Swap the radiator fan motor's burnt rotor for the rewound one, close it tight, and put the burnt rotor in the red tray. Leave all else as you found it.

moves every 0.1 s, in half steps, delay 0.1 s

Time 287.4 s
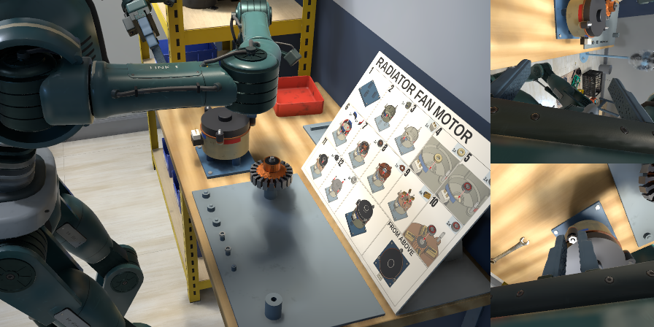C534 R505649515500600500490500400018e502592440 L451634552541559430495425434110e354607597

R500500500500562500500
R499500498500562500500
R500500500500562500500
R500500500500562500500
R500500500500562500500
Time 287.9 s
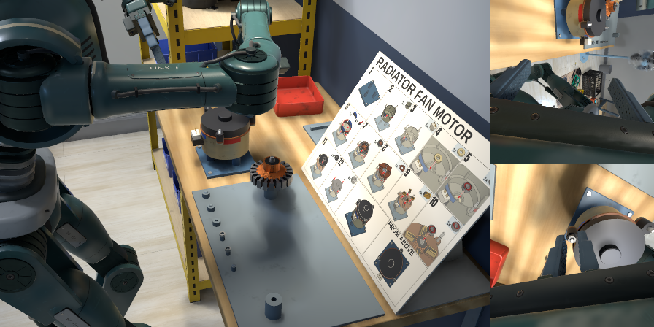C534 R505649515500600500437500423018e502592440 L451634552541559430495425434110e354607597

R500500500500562500500
R502500499500562500500
R502500499500562500500
R500500500500562500500
R500500500500562500500
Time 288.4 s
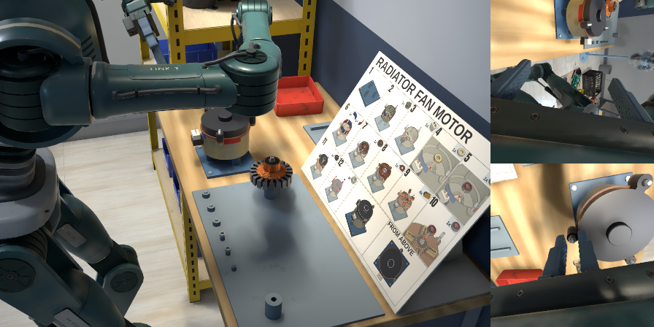C534 R505649515500600500405500470018e502592440 L451634552541559430495425434110e354607597

R500500500500562500500
R499500498500562500500
R500500500499562498500
R500500500499562498500
R500500500500564500500
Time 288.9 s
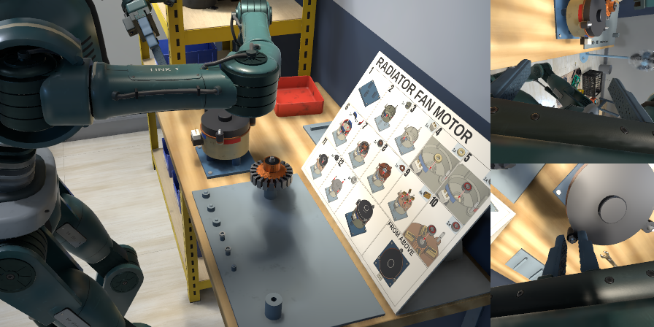C534 R505649515500600499404500527018e502593440 L451634552541559430495425434110e354607597

R500500500500554500500
R500500500500532500500
R500500503
hold
hold
